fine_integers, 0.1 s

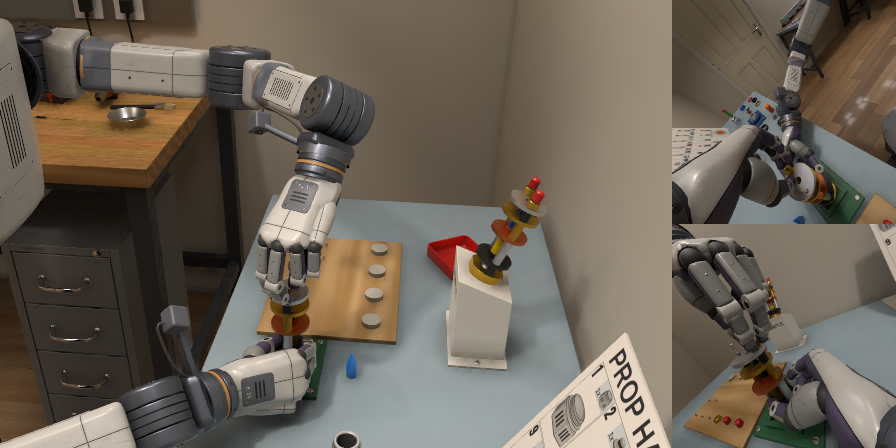R 539 -107 864, 5 93 -36, 99 -1 12, 7, tips 22 31 124, 17 63 125, 6 43 72, -10 40 64, -21 39 58. L 540 -117 966, 0 -2 -100, 34 94 -2, 15, tips 15 -32 124, 24 -62 125, 7 -62 125, -10 -41 65, -22 -39 59. Base. Camera 677 -840 1475, -9 86 -50, 99 11 1
53935,-10681,86417,-14440,-15524,-11224,745,2200,3060,12372,1697,6270,12491,581,4338,7213,-1014,4003,6447,-2114,3889,5815,53977,-11667,96615,5464,30906,-280,1526,1452,-3186,12388,2386,-6178,12501,661,-6246,12514,-1021,-4056,6501,-2163,-3913,5894,0,0,0

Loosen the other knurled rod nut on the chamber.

53903,-10688,85086,-14577,-15555,-10959,830,1482,2960,12393,1498,6338,12510,624,4339,7186,-1025,4020,6426,-2099,3933,5764,54104,-11820,96315,11943,29157,-259,1149,1452,-3486,12388,2386,-5778,12501,661,-5746,12514,-1022,-4041,6607,-2147,-3921,5927,-6,2,0
